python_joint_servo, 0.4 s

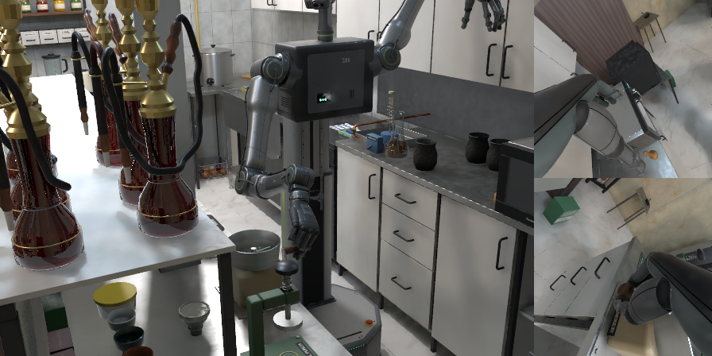R joints 16 21 100 -2 -79 -2, 654 -449 972, 1 -41 -91, 100 1 1, 0, tips 19 49 146, 21 60 148, 7 53 75, -12 49 68, -26 49 61. L joints 22 143 115 132 -56 25, 445 406 1588, 0 0 -100, -100 0 0, 114, tips 18 13 147, 25 -124 148, 5 -124 149, -15 -125 145, -33 -123 122. Torso joints 922. Camera 2057 -1169 1775, -86 39 -33, 42 91 -3
right.servo_j([0.286, 0.370, 1.745, -0.030, -1.371, -0.042])
right.gripper.move(0.000)
right.move_thumb(0.019, 0.049, 0.146)
right.move_index(0.021, 0.060, 0.148)
right.move_middle(0.007, 0.053, 0.075)
right.move_ring(-0.012, 0.049, 0.068)
right.move_little(-0.026, 0.049, 0.061)
left.servo_j([0.381, 2.500, 2.002, 2.306, -0.977, 0.444])
left.gripper.move(0.114)
left.move_thumb(0.018, 0.013, 0.147)
left.move_index(0.025, -0.124, 0.148)
left.move_middle(0.005, -0.124, 0.149)
left.move_ring(-0.015, -0.125, 0.145)
left.move_little(-0.033, -0.123, 0.122)
torso.move(0.922)

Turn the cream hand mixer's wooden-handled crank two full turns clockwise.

right.servo_j([0.199, 0.334, 1.728, -0.063, -1.274, -0.040])
right.move_thumb(0.023, 0.078, 0.131)
right.move_index(0.026, 0.029, 0.130)
right.move_middle(0.007, 0.053, 0.074)
right.move_ring(-0.012, 0.050, 0.067)
right.move_little(-0.025, 0.049, 0.061)
left.servo_j([0.378, 2.502, 2.001, 2.307, -0.974, 0.442])
